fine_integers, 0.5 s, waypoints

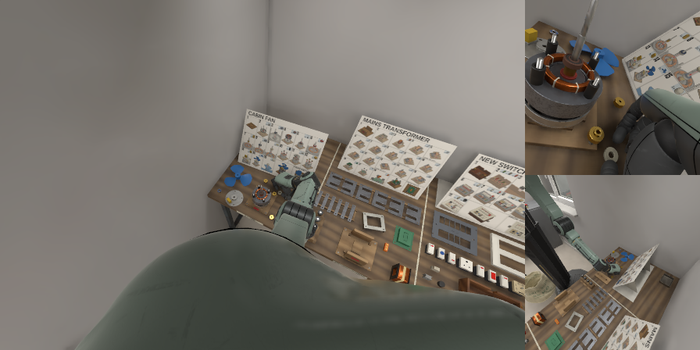R 580 -268 -1, -4 9 -100, 94 34 0, 15, tips 22 32 128, 23 80 130, 8 52 88, -13 48 79. Base. Head -17 57. Camera 97 -21 1001, 52 -16 -84, -30 -95 0
58007,-26757,-139,-17618,-25003,-822,1468,2247,3219,12843,2325,7986,13032,799,5207,8838,-1334,4813,7886,0,0,0,-3024,10005

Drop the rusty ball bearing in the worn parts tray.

56701,-16158,15883,-11859,-28112,-539,1460,2253,3198,12848,2314,7934,13028,799,5214,8859,-1337,4814,7907,5,1,-2,-3030,10004
